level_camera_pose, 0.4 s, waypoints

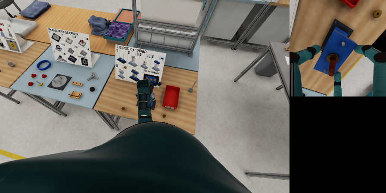R 11 779 449, 0 100 0, -25 0 -97, 87, tips 0 -53 152, 45 26 153, -44 26 153. Base. Camera 1720, 0 87 50, 100 0 0
R503695362500600500475500403087t500500500i500500500m500500500 B500500500

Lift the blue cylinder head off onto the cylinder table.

R503696362500600500475500403093t500499500i502501500m498501500
